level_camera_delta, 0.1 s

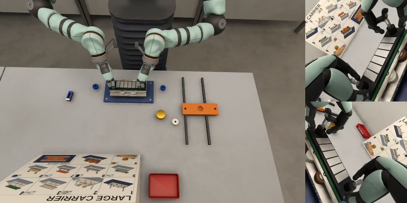R -165 702 387, 0 100 0, 33 0 -94, 18, tips 13 18 104, 13 61 105, 5 37 63. L -25 701 385, 0 100 0, 36 0 93, 14, tips 13 -20 104, 13 -56 105, 6 -36 62. Base. Camera 792, 2 92 39, 100 -3 0

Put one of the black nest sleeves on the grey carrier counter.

R500500500500500500501t500499500i500500500m500500500 L500500500500500500502t500502501i500495501m500500501 B500500500
